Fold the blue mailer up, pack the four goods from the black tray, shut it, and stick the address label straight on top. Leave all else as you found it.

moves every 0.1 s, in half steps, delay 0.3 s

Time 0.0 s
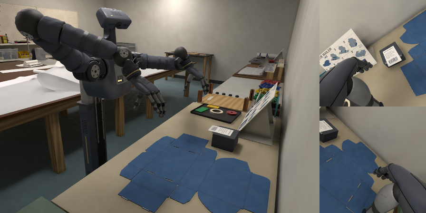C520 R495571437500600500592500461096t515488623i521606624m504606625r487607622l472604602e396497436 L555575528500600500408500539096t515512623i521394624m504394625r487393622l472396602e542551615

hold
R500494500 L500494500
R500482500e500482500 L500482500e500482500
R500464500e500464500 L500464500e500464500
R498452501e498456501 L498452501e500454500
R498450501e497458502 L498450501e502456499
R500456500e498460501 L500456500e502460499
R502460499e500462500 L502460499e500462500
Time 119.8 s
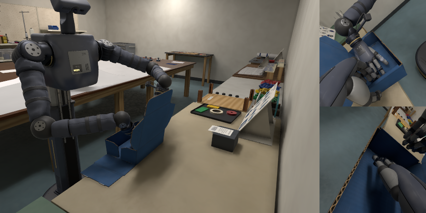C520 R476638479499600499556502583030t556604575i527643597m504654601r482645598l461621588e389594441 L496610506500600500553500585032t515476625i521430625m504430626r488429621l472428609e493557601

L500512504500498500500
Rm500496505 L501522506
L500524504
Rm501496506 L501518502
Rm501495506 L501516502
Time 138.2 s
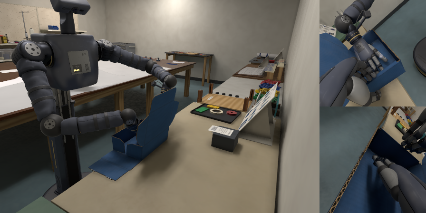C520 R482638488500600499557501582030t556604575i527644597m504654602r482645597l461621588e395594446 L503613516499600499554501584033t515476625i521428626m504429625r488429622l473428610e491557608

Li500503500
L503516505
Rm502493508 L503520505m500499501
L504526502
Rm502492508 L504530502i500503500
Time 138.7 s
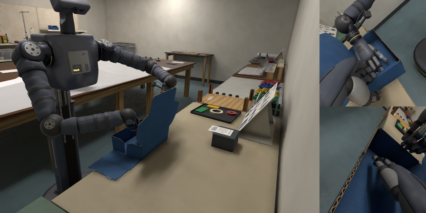C520 R482638488500600499557501582030t556604575i527644597m504653602r482645597l461621588e396594446 L503613516499600499554502584031t515476625i521429625m504431625r488429622l473428610e491557608

R501508497 L505534504i500503501
R502502499 Li500502501m500496502
R502496499m503493508
R503492498 Li500500501m500495503
R503488498m502495505 Lm499494503
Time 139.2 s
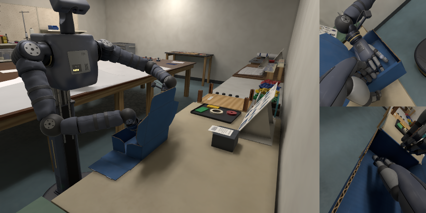C520 R482638488499600498557502582029t556604575i527644597m504652603r482645597l461621588e396594446 L502613515499600498554503584029t515476625i521432625m504433624r488429622l473428610e491558607

R504484500m501494505 Li499500501m499493503
R504484500m500501499 Li499499501
R506490499m499507493l500499501 Lm499492503
Rm498507492l500502497 Lm499492504
Rm498504495 Li500499501m500491504
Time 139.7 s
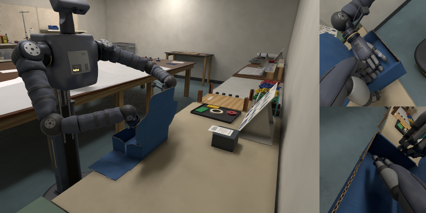C520 R481634488498600497557504582026t556604575i527644597m506646610r482645597l461621588e397593445 L503613515499600497554503584029t515476625i521432625m504433624r488429622l473428610e491558607

R504502500m499502498
Li500499501m500490504
R507502503 L503536505
R509502506l499502497 L503538505i499499501m499490504
L503540505
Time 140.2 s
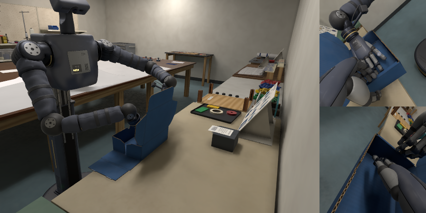C520 R482633488498600497557504582030t556604575i527644597m504653602r482645597l461621588e397593445 L503613515499600497554503584030t515476625i521431626m504432624r488429622l473428610e491558608

L503544505e502504492
L505546504m499489505
Rm500502497 L505548504i500497501m499487505
R507508500 L505552504i500496500
R507510500m501503496 L503554505m499485506
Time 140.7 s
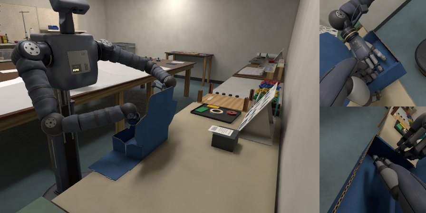C520 R482633488498600497557504582029t556604575i527644597m504651604r482645597l461620589e398593446 L502614515499600497554503584029t515476625i521432626m504433624r488429622l473428610e491557607

R508510502 L503556505i500495501
R508512502m502504496 L504556507i500494502m499483507
R508512502 Li499493502m499481507
R508512502 Li499492502m499480507
R509514504m501504495 Li499491503m499479508
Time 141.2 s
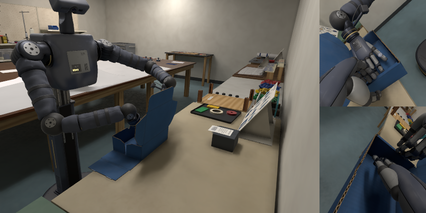C520 R482634488499600497557503582029t556604575i527644597m504652604r482645597l461620589e397593446 L502614515499600496554504584027t515476625i521434624m504435623r488429622l473428610e491557607

R509514504 Lm499478508
R509514504m501504494 Li500490503
R509514504m501505494 Li500489502m499477507
Rm500504495
R508510505m500504496 Li499489502m499477507
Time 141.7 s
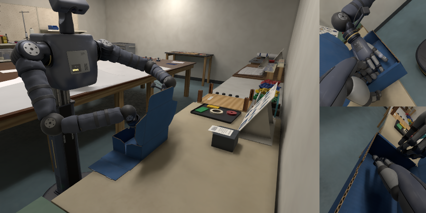C520 R482635488499600497557503582029t556604575i527644597m505652603r482645597l461620589e397594446 L502614515499600496554504584028t515476625i521433625m504434623r488429622l473428610e491557607

Rm500504495 Li499489502m499477507
Li499488502m499476507
R509508504m501505494
Li500488502m499476506
Lm499476506
R506506499m500506493 L502548503i500488502
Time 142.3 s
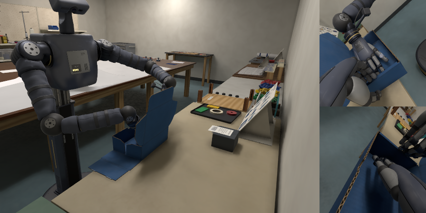C520 R482636488499600497557503582029t556604575i527644597m504652603r482645597l461620588e397594446 L502614515500600496554504584029t515476625i521431625m504433624r488429622l473428610e491557608

R503506493 L502538503i500488502m498476506
R501504490 L501526502
R500502488m500505492 L500512500
R498500489 L498494497
R499502494m500502496 L498476497i500506499m499482505
Rm500497505 L501460497i500510499m501512498
